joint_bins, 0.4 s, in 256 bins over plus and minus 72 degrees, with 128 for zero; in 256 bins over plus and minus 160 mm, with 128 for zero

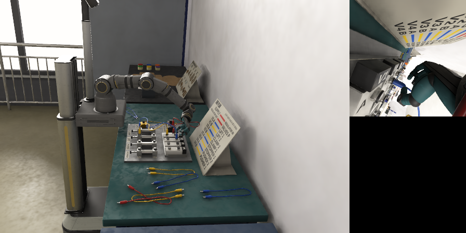R joints 13 73 11 57 101 -92 -120, 491 -245 87, -77 -49 -41, 51 -86 6, 13, tips 14 21 90, 14 57 92, 5 36 62. Torso joints 593. Base. Camera 295 -1746 832, 11 92 -39, 99 -9 6

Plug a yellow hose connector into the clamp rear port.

124 125 130 113 129 121 115 42 128 128 128 128 128 128 128 128 128 128 128 128 128
